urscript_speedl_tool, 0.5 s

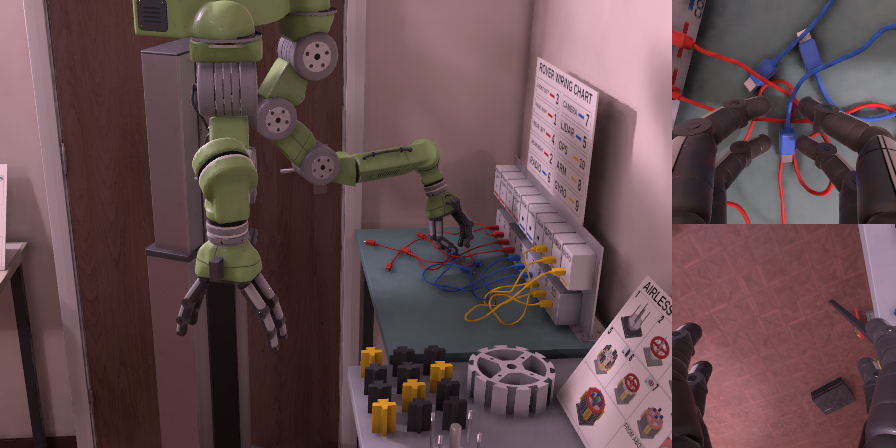R -153 621 1142, 0 100 0, 96 0 -29, 126, tips 18 -74 147, 18 74 147, -18 74 147, -18 -74 147. L 327 870 2071, 37 91 -17, -86 27 -42, 21, tips 18 18 147, 18 -18 146, -18 -18 147, -18 18 147. Base. Camera 918, 0 37 93, 100 -1 0

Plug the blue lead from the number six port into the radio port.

speedl(in_tool([0.000, 0.000, 0.000, 0.00, 0.00, 0.00]), a=5) # right
rq_move(0) # right
set_thumb([0.000, 0.000, 0.000]) # right
set_index([0.000, 0.000, 0.000]) # right
set_middle([0.000, 0.000, 0.000]) # right
set_ring([0.000, 0.000, 0.000]) # right
speedl(in_tool([-0.005, 0.007, 0.026, 0.08, 0.00, 0.03]), a=5) # left
rq_move(213) # left
set_thumb([0.000, 0.000, 0.000]) # left
set_index([0.000, 0.000, 0.000]) # left
set_middle([0.000, 0.000, 0.000]) # left
set_ring([0.000, 0.000, 0.000]) # left
set_base([0.000, 0.000, 0.000])
